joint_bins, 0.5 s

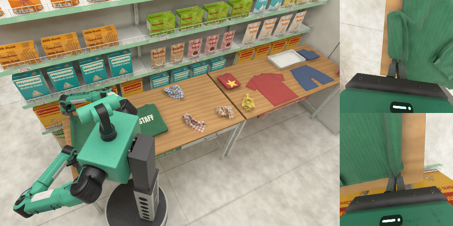R joints 54 39 -62 58 63 -76 65, 700 -423 847, 4 -2 -100, 77 63 2, 4. L joints 60 18 -98 108 -124 84 43, 407 -6 870, 2 2 -100, -77 -64 -3, 5. Torso joints 769. Base. Camera -352 520 2359, 12 -62 -77, -97 -24 4

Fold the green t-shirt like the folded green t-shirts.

116 152 139 160 137 140 129 0 132 104 125 145 120 160 163 9 128 128 128 128
